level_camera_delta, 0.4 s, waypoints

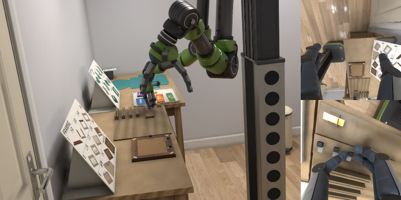R -73 659 2158, 4 100 0, 50 -2 -87, 14, tips 0 -16 146, 12 15 147, -12 15 147. L 18 310 1176, -2 100 -2, -100 -2 8, 126, tips 0 75 145, 12 -74 147, -12 -74 147. Base. Camera 1502, -3 28 96, 99 11 0

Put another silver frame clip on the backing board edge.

R500506500500500501499t500500500i500500499m500500500 L499500500 B500500500
